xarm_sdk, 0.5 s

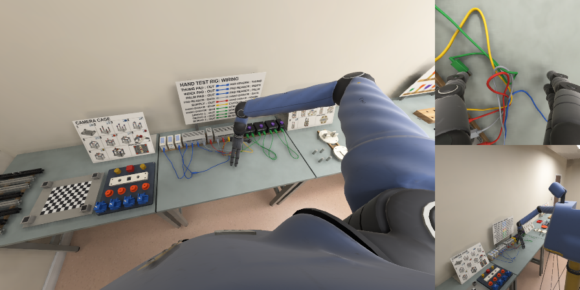R 675 -267 34, -4 2 -100, -91 41 4, 152, tips 0 -92 176, 15 90 178, -15 91 178. Base. Head -12 52. Camera 131 -23 883, 60 -12 -79, -21 -98 0
arm.set_servo_cartesian([675.3, -266.5, 33.7, 177.5, -0.1, -114.1])
arm.set_gripper_position(850)
arm.move_thumb(0.0, -92.0, 176.5)
arm.move_index(15.2, 90.5, 178.0)
arm.move_middle(-15.2, 90.5, 177.8)
base.move(0.0, 0.0, 0.0)
head.move(-11.9, 52.0)

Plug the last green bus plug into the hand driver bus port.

arm.set_servo_cartesian([676.6, -267.8, 37.9, 176.9, -0.1, -113.3])
arm.move_thumb(0.0, -90.6, 176.7)
arm.move_index(15.2, 90.9, 177.9)
arm.move_middle(-15.2, 90.3, 177.7)
